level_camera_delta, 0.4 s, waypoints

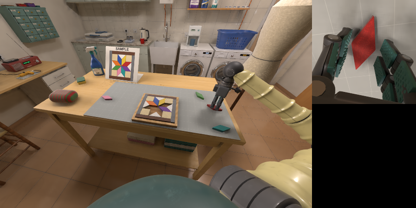R 393 453 513, 0 100 0, -57 0 -82, 48. Base. Head -22 41. Camera 1362, 0 66 75, 100 0 0

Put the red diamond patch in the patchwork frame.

R501509500500500500500 B500500500
